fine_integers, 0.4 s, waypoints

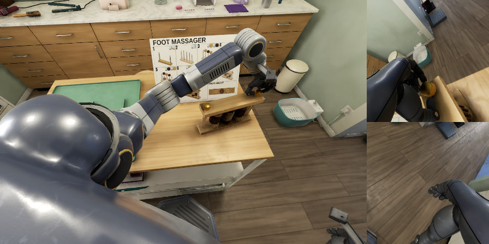R 276 -329 888, -17 12 -98, 80 -56 -21, 96, tips 15 -12 123, 21 106 124, 4 106 125, -13 107 122, -28 104 102. L 617 28 1017, -1 1 -100, -74 68 1, 20, tips 17 -22 106, 17 -71 108, 6 -44 74, -10 -40 66, -21 -39 60. Base. Head 33 56. Camera 93 40 1445, 47 31 -83, 55 -83 0
27617,-32890,88846,-26209,-13568,1429,9600,1495,-1203,12307,2111,10564,12424,396,10633,12533,-1253,10668,12163,-2814,10436,10223,61720,2837,101671,12615,-28746,-150,2008,1726,-2225,10616,1702,-7112,10767,588,-4354,7417,-976,-4035,6552,-2127,-3909,5959,0,0,0,5843,9695

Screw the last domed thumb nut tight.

27637,-32894,88833,-26203,-13568,1426,9600,1492,-1200,12307,2112,10562,12425,393,10631,12533,-1256,10666,12164,-2816,10434,10224,61536,2753,101692,23018,-21315,-104,2037,1720,-2221,10615,1617,-7036,10821,570,-4371,7378,-976,-4037,6576,-2106,-3913,5973,8,-2,1,5832,9695
